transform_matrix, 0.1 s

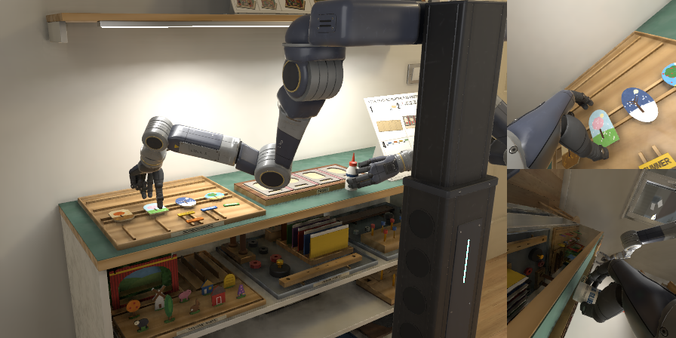R 339 -176 880, 87 31 -38, -34 94 -1, 31, tips 15 21 124, 23 67 126, 7 68 125, -10 42 58, -21 41 53. L 520 414 885, 0 0 -100, -100 1 0, 86, tips 15 4 124, 24 -97 126, 7 -97 125, -10 -40 66, -21 -39 59. Base. Camera -711 851 1337, 82 -51 -28, -53 -85 -1
right matrix: -0.358 -0.338 0.871 0.339 -0.135 0.941 0.309 -0.176 -0.924 -0.007 -0.383 0.880; gripper: 0.031; thumb: 0.015 0.021 0.124; index: 0.023 0.067 0.126; middle: 0.007 0.068 0.125; ring: -0.010 0.042 0.058; little: -0.021 0.041 0.053
left matrix: -0.006 -1.000 -0.001 0.520 -1.000 0.006 -0.002 0.414 0.002 0.001 -1.000 0.885; gripper: 0.086; thumb: 0.015 0.004 0.124; index: 0.024 -0.097 0.126; middle: 0.007 -0.097 0.125; ring: -0.010 -0.040 0.066; little: -0.021 -0.039 0.059
base: 0.000 0.000 0.000

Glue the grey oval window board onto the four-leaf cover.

right matrix: -0.357 -0.338 0.871 0.338 -0.135 0.941 0.310 -0.176 -0.924 -0.007 -0.382 0.879; gripper: 0.017; thumb: 0.015 0.029 0.123; index: 0.023 0.065 0.125; middle: 0.006 0.064 0.124
left matrix: -0.006 -1.000 -0.001 0.520 -1.000 0.006 0.000 0.414 0.000 0.001 -1.000 0.885; thumb: 0.015 0.004 0.125; index: 0.024 -0.098 0.125
